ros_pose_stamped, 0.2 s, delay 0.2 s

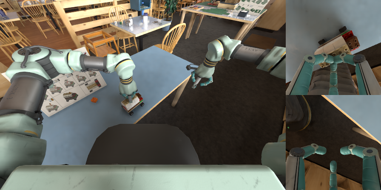R 535 -346 849, 0 0 -100, 73 -69 0, 40, tips 0 -28 133, 24 14 133, -25 14 133. L 438 77 826, 0 0 -100, 70 -72 0, 0, tips 0 7 132, 5 -2 133, -6 -3 132. Base. Head 0 52. Camera 101 -1 1292, 62 0 -79, 0 -100 0
right_pose: {position: {x: 0.5353, y: -0.3457, z: 0.8489}, orientation: {x: -0.918, y: -0.396, z: -0.001, w: 0.000}}
right_gripper: {position: 0.0403}
right_thumb: {thumb_x: 0.0000, thumb_y: -0.0284, thumb_z: 0.1333}
right_index: {index_x: 0.0240, index_y: 0.0139, index_z: 0.1329}
right_middle: {middle_x: -0.0246, middle_y: 0.0141, middle_z: 0.1329}
left_pose: {position: {x: 0.4382, y: 0.0766, z: 0.8256}, orientation: {x: 0.927, y: 0.375, z: -0.001, w: 0.001}}
left_gripper: {position: 0.0000}
left_thumb: {thumb_x: 0.0000, thumb_y: 0.0071, thumb_z: 0.1319}
left_index: {index_x: 0.0048, index_y: -0.0024, index_z: 0.1326}
left_middle: {middle_x: -0.0057, middle_y: -0.0026, middle_z: 0.1324}
base: {forward: 0.0000, left: 0.0000, turn_left: 0.000}
head: {pan: -0.001, tilt: 0.901}

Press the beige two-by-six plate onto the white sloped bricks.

right_pose: {position: {x: 0.5353, y: -0.3457, z: 0.8486}, orientation: {x: -0.918, y: -0.396, z: -0.001, w: 0.000}}
right_thumb: {thumb_x: 0.0000, thumb_y: -0.0279, thumb_z: 0.1334}
right_index: {index_x: 0.0242, index_y: 0.0138, index_z: 0.1328}
right_middle: {middle_x: -0.0239, middle_y: 0.0138, middle_z: 0.1332}
left_pose: {position: {x: 0.4383, y: 0.0767, z: 0.8264}, orientation: {x: 0.927, y: 0.375, z: -0.001, w: 0.001}}
left_thumb: {thumb_x: 0.0000, thumb_y: -0.0026, thumb_z: 0.1253}
left_index: {index_x: -0.0089, index_y: 0.0055, index_z: 0.1222}
left_middle: {middle_x: 0.0082, middle_y: 0.0045, middle_z: 0.1218}
base: {forward: -0.0001, left: 0.0001, turn_left: -0.001}
head: {pan: 0.002, tilt: 0.900}
